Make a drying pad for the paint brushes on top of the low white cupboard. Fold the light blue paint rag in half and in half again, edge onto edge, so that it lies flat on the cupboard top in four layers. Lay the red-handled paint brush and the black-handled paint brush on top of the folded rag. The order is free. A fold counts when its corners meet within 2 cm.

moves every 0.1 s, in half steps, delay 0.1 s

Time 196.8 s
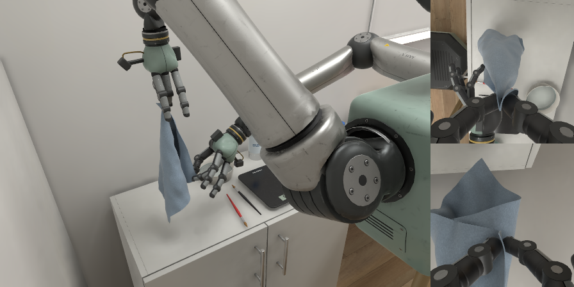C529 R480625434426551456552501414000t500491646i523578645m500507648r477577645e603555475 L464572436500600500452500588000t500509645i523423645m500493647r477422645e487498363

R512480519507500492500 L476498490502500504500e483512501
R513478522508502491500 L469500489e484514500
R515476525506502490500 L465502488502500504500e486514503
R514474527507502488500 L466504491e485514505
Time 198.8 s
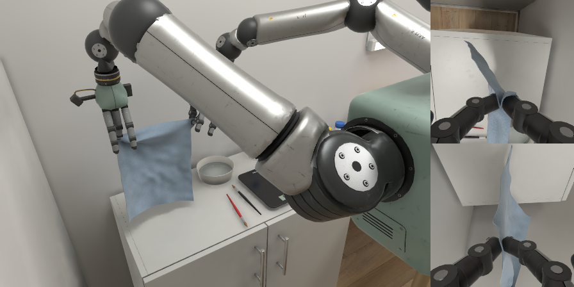C529 R478597470451585480546506412000t500491646i523578645m500507648r477577645e591527458 L427595443493600504453493588000t500509645i523423645m500493647r477422645e473517375

R489480522506502494500 L487524513
R495484516503502495500 L490518508
R498488511502502497500 L494512506
R501492505m500470482
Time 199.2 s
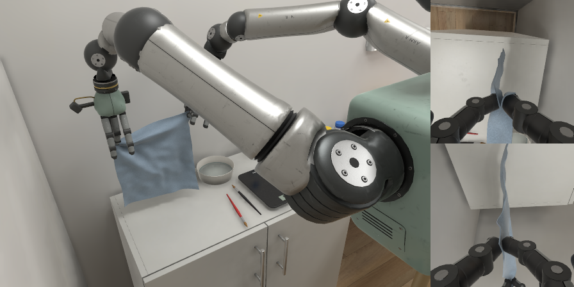C529 R475594474455588483546507411000t500492646i523578645m500506648r477577645e584528451 L424600446493600504453493588000t500509645i523423645m500493647r477422645e473522380

L501500498
hold
hold
hold
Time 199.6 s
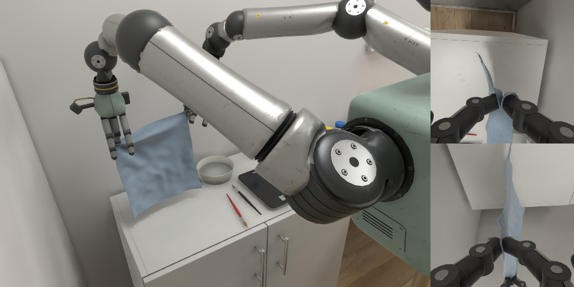C529 R474593475456588484546507411000t500492646i523578645m500506648r477577645e582529450 L424601447493600504453493588000t500509645i523423645m500493647r477422645e473523381

hold
hold
hold
hold
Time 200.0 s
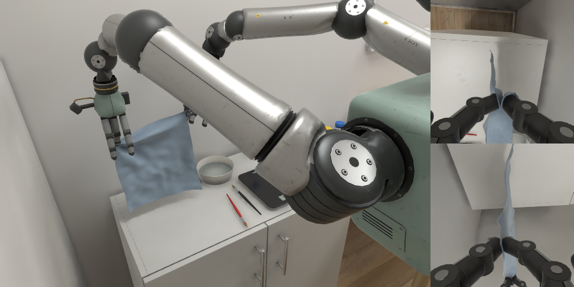C529 R474593475456588484546507411000t500492646i523578645m500506648r477577645e582529450 L424601447493600504453493588000t500509645i523423645m500493647r477422645e473523381

hold
hold
hold
hold
